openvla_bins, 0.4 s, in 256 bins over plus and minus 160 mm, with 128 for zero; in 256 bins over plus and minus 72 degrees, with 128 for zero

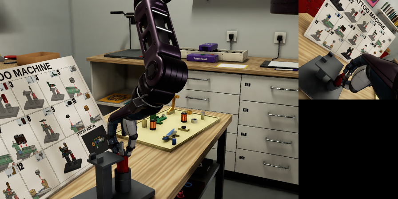R -57 107 707, -3 97 26, -78 -18 60, 15, tips 11 25 104, 20 52 105, 6 53 104, -8 36 47, -18 35 43. Base. Camera 402, 0 -96 -27

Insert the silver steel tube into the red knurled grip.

128 123 127 128 128 128 49 128 128 128 128 128 128 128 128 128 128 128 128 128 128 128 128 128 128
